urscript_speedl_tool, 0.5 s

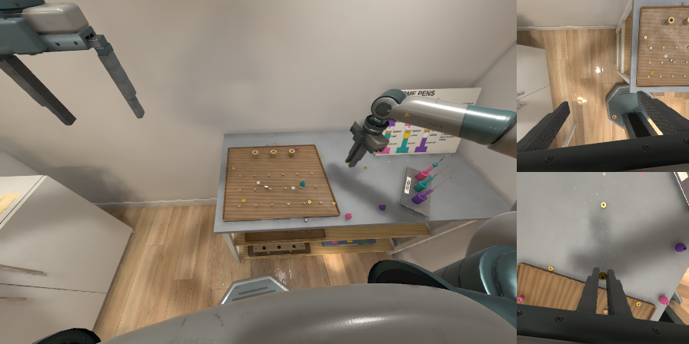R 383 536 472, -1 100 0, 24 0 -97, 14. L -327 210 321, 0 100 0, 98 0 18, 128. Base. Camera 1459, 0 79 62, 100 0 0

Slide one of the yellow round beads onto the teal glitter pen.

speedl(in_tool([0.208, 0.107, -0.080, 0.00, 0.00, 0.00]), a=5) # right
rq_move(231) # right
speedl(in_tool([0.000, 0.001, 0.000, 0.00, 0.00, 0.00]), a=5) # left
rq_move(0) # left
set_base([0.000, 0.000, 0.000])
